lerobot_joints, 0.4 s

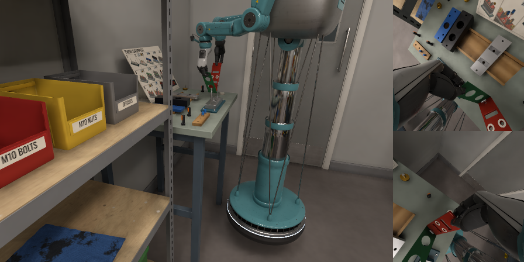R joints 39 -1 -61 57 27 -90 129, 415 -26 1034, -13 43 -89, 12 -89 -44, 0, tips 16 40 124, 23 52 125, 6 51 125. L joints 11 -2 -9 77 2 -91 109, 386 142 1003, 6 -62 -78, 18 -76 62, 0, tips 15 -42 123, 23 -50 125, 6 -51 124. Torso joints 649. Base. Camera -327 1280 1210, 52 -77 -37, -82 -57 3
{"right_j1.pos": 39.1, "right_j2.pos": -0.9, "right_j3.pos": -60.8, "right_j4.pos": 56.7, "right_j5.pos": 27.4, "right_j6.pos": -90.2, "right_j7.pos": 129.0, "right_grip.pos": 0, "right_thumb_x.pos": 16.4, "right_thumb_y.pos": 39.8, "right_thumb_z.pos": 124.0, "right_index_x.pos": 23.4, "right_index_y.pos": 52.3, "right_index_z.pos": 124.7, "right_middle_x.pos": 5.7, "right_middle_y.pos": 50.5, "right_middle_z.pos": 124.6, "left_j1.pos": 10.9, "left_j2.pos": -2.1, "left_j3.pos": -8.8, "left_j4.pos": 77.0, "left_j5.pos": 2.4, "left_j6.pos": -91.2, "left_j7.pos": 109.4, "left_grip.pos": 0, "left_thumb_x.pos": 15.1, "left_thumb_y.pos": -42.0, "left_thumb_z.pos": 123.2, "left_index_x.pos": 23.4, "left_index_y.pos": -49.6, "left_index_z.pos": 125.0, "left_middle_x.pos": 5.7, "left_middle_y.pos": -50.9, "left_middle_z.pos": 124.2, "t1.pos": 648.5, "forward.pos": 0.0, "left.pos": 0.0, "turn_left.pos": 0.0}

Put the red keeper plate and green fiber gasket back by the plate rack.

{"right_j1.pos": 38.6, "right_j2.pos": -0.9, "right_j3.pos": -61.0, "right_j4.pos": 56.3, "right_j5.pos": 27.1, "right_j6.pos": -89.2, "right_j7.pos": 129.1, "right_grip.pos": 0, "right_thumb_x.pos": 19.2, "right_thumb_y.pos": 71.7, "right_thumb_z.pos": 108.1, "right_index_x.pos": 19.5, "right_index_y.pos": 35.5, "right_index_z.pos": 115.8, "right_middle_x.pos": 4.8, "right_middle_y.pos": 36.4, "right_middle_z.pos": 115.6, "left_j1.pos": 10.7, "left_j2.pos": -0.8, "left_j3.pos": -10.7, "left_j4.pos": 76.6, "left_j5.pos": 3.8, "left_j6.pos": -89.7, "left_j7.pos": 110.9, "left_grip.pos": 0, "left_thumb_x.pos": 18.9, "left_thumb_y.pos": -73.0, "left_thumb_z.pos": 106.3, "left_index_x.pos": 17.8, "left_index_y.pos": -31.6, "left_index_z.pos": 115.0, "left_middle_x.pos": 5.0, "left_middle_y.pos": -36.9, "left_middle_z.pos": 115.5, "t1.pos": 647.7, "forward.pos": 0.0, "left.pos": -0.1, "turn_left.pos": 0.0}
